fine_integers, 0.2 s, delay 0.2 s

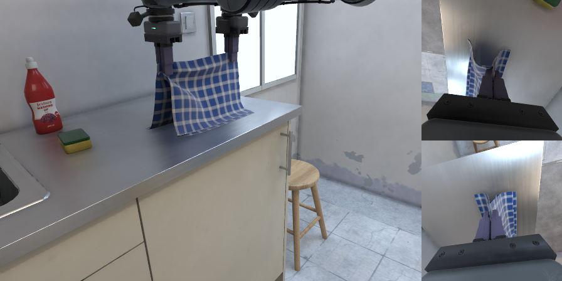R 375 -139 1083, 7 0 -100, -100 5 -7, 7. L 385 127 1083, 6 0 -100, 100 -3 6, 7. Base. Camera -252 632 1203, 64 -66 -38, -74 -67 -7
37459,-13876,108304,-21356,22383,-698,661,38501,12711,108349,22236,21555,687,686,0,0,0

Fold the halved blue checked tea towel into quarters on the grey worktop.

30482,-13647,113040,-21002,22036,-1434,550,31467,12823,113011,21850,21186,1386,570,8,-8,-2
